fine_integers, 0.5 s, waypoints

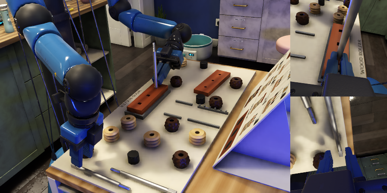R 596 -347 59, -23 -6 -97, 25 -97 0, 28. L 467 57 67, 23 -86 -45, -97 -26 0, 9. Base. Camera 1149 -620 559, -64 58 -50, 70 71 -7
59577,-34665,5935,30651,3901,-3705,2795,46720,5705,6722,17744,-13564,10977,875,0,0,0

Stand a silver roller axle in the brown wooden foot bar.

59587,-34664,5906,30652,3902,-3705,2796,46764,5705,6120,17744,-13561,10975,44,0,-1,0
